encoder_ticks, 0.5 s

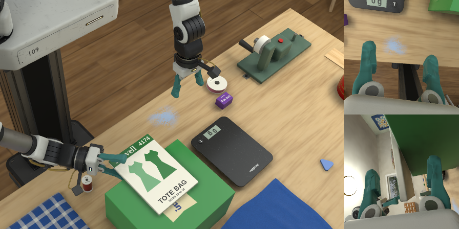R joints 53 98 36 102 -80 -55 67, 502 -99 145, 81 59 0, 0 0 -100, 72. L joints 9 32 9 116 -8 22 -2, 461 174 230, 17 -3 -99, -14 -99 0, 72. Torso joints 888. Camera 949 -476 1149, -38 47 -79, 69 72 9
2646,3161,2458,3206,1141,1418,2806,72,2145,2413,2153,3373,1952,2300,2029,72,888

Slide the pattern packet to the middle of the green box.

2688,3137,2417,3253,1111,1388,2807,72,2134,2418,2150,3368,1950,2301,2038,72,888
